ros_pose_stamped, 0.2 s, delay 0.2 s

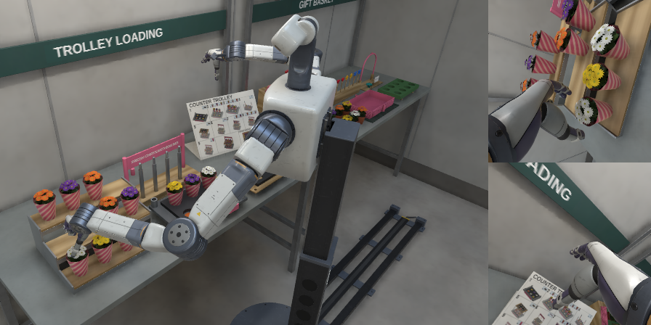R 578 -480 485, 37 -21 -90, 78 -45 43, 96, tips 15 -12 123, 21 106 124, 4 106 125, -13 107 122, -28 104 102. L 619 438 166, 35 23 -91, -56 83 0, 81, tips 15 1 124, 24 -95 126, 6 -95 126, -10 -40 66, -21 -39 59. Base. Camera -211 1174 1132, 29 -80 -53, -93 -37 6
right_pose: {position: {x: 0.5784, y: -0.4799, z: 0.4849}, orientation: {x: 0.845, y: 0.488, z: 0.108, w: 0.189}}
right_gripper: {position: 0.0960}
right_thumb: {thumb_x: 0.0150, thumb_y: -0.0120, thumb_z: 0.1231}
right_index: {index_x: 0.0211, index_y: 0.1057, index_z: 0.1242}
right_middle: {middle_x: 0.0040, middle_y: 0.1062, middle_z: 0.1253}
right_ring: {ring_x: -0.0125, ring_y: 0.1067, ring_z: 0.1216}
right_little: {little_x: -0.0281, little_y: 0.1044, little_z: 0.1022}
left_pose: {position: {x: 0.6186, y: 0.4382, z: 0.1656}, orientation: {x: -0.285, y: 0.934, z: 0.062, w: 0.207}}
left_gripper: {position: 0.0812}
left_thumb: {thumb_x: 0.0153, thumb_y: 0.0013, thumb_z: 0.1244}
left_index: {index_x: 0.0236, index_y: -0.0947, index_z: 0.1256}
left_middle: {middle_x: 0.0059, middle_y: -0.0950, middle_z: 0.1255}
left_ring: {ring_x: -0.0098, ring_y: -0.0400, ring_z: 0.0658}
left_little: {little_x: -0.0213, little_y: -0.0389, little_z: 0.0593}
base: {forward: 0.0000, left: 0.0000, turn_left: 0.000}

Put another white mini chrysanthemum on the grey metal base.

right_pose: {position: {x: 0.5786, y: -0.4798, z: 0.4849}, orientation: {x: 0.845, y: 0.488, z: 0.108, w: 0.189}}
left_pose: {position: {x: 0.6191, y: 0.4388, z: 0.1258}, orientation: {x: -0.285, y: 0.934, z: 0.063, w: 0.207}}
left_gripper: {position: 0.0815}
left_thumb: {thumb_x: 0.0154, thumb_y: 0.0012, thumb_z: 0.1244}
left_index: {index_x: 0.0236, index_y: -0.0949, index_z: 0.1255}
left_middle: {middle_x: 0.0058, middle_y: -0.0957, middle_z: 0.1255}
left_ring: {ring_x: -0.0098, ring_y: -0.0399, ring_z: 0.0658}
left_little: {little_x: -0.0208, little_y: -0.0390, little_z: 0.0590}
base: {forward: -0.0001, left: 0.0000, turn_left: 0.000}
